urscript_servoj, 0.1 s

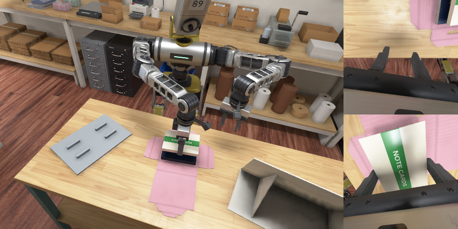R joints 100 -10 -102 39 -73 89 -39, 542 52 82, 0 0 -100, 100 -5 0, 104. L joints 112 49 -102 95 -75 94 -158, 462 245 132, 0 0 -100, -39 -92 0, 50. Torso joints 348. Base. Camera 1106 27 750, -73 -4 -68, -11 99 7
servoj([1.7521, -0.1793, -1.7829, 0.6857, -1.2720, 1.5567, -0.6787]) # right
rq_move(13) # right
servoj([1.9574, 0.8576, -1.7753, 1.6622, -1.3143, 1.6423, -2.7495]) # left
rq_move(140) # left
set_torso([0.348])
set_base([0.000, 0.000, 0.0000])

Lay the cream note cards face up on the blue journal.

servoj([1.7460, -0.1781, -1.7851, 0.6891, -1.2748, 1.5505, -0.6768]) # right
rq_move(36) # right
set_base([0.000, 0.000, 0.0005])
